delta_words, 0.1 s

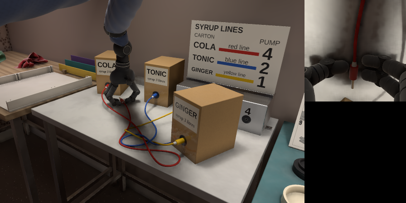R -130 444 997, -5 99 10, -91 0 -41, 22, tips 0 -23 158, 15 21 158, -15 22 160. Base. Camera 1295, 1 40 92, 100 -2 0

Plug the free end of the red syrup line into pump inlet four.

R down 2 away 1 tipaway 0 open 3t500499502i500504504m500501500 B500500500
